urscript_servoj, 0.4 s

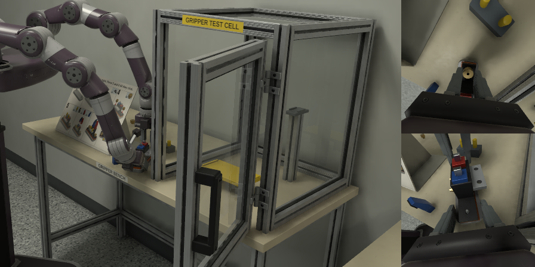R joints -3 96 14 49 81 52 26, 499 6 20, 6 79 -61, 100 -8 0, 58. L joints -9 70 22 64 -2 25 -86, 509 123 64, 0 2 -100, 99 -13 -1, 29. Torso joints 900. Base. Camera 965 -1600 711, -13 94 -32, 99 16 4
servoj([-0.0466, 1.6718, 0.2510, 0.8563, 1.4127, 0.9150, 0.4622]) # right
rq_move(99) # right
servoj([-0.1533, 1.2136, 0.3791, 1.1143, -0.0387, 0.4398, -1.5096]) # left
rq_move(177) # left
set_torso([0.900])
set_base([0.000, 0.000, 0.0000])

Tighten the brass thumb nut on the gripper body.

servoj([-0.0475, 1.6725, 0.2504, 0.8559, 1.4127, 0.9148, 0.4646]) # right
rq_move(146) # right
servoj([-0.1487, 1.2143, 0.3843, 1.0981, -0.0141, 0.4617, -0.5908]) # left
set_base([0.000, 0.000, 0.0002])
